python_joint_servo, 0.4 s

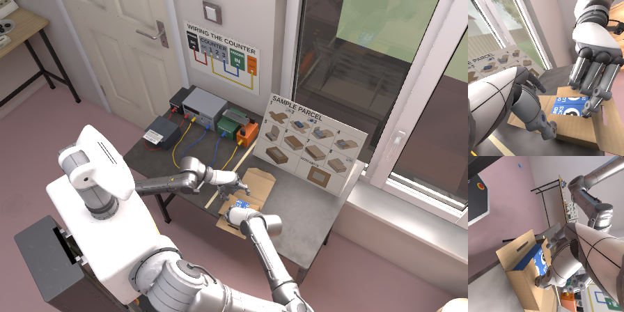R joints 33 39 -68 112 76 -38 -86, 450 19 54, 37 46 -81, -68 73 10, 48, tips 12 8 134, 16 96 136, 7 47 80, -11 43 71. L joints -3 23 -33 117 25 -42 6, 495 82 67, 17 -38 -91, -80 49 -36, 49, tips 12 -5 130, 16 -94 134, 6 -47 80, -11 -44 71. Torso joints 808. Base. Camera 51 -558 1463, 33 47 -82, 79 -62 -4
right.servo_j([0.582, 0.682, -1.190, 1.959, 1.328, -0.666, -1.499])
right.gripper.move(0.048)
right.move_thumb(0.012, 0.008, 0.134)
right.move_index(0.016, 0.096, 0.136)
right.move_middle(0.007, 0.047, 0.080)
right.move_ring(-0.011, 0.043, 0.071)
left.servo_j([-0.050, 0.397, -0.574, 2.037, 0.431, -0.735, 0.112])
left.gripper.move(0.049)
left.move_thumb(0.012, -0.005, 0.130)
left.move_index(0.016, -0.094, 0.134)
left.move_middle(0.006, -0.047, 0.080)
left.move_ring(-0.011, -0.044, 0.071)
torso.move(0.808)
base.move(0.000, 0.000, 0.000)

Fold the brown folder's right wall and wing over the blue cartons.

right.servo_j([0.428, 0.679, -1.169, 1.976, 1.109, -0.477, -1.590])
right.gripper.move(0.055)
right.move_thumb(0.010, 0.001, 0.134)
left.servo_j([-0.056, 0.394, -0.575, 2.020, 0.440, -0.705, 0.102])
left.gripper.move(0.056)
left.move_thumb(0.010, 0.002, 0.130)
left.move_index(0.017, -0.093, 0.134)
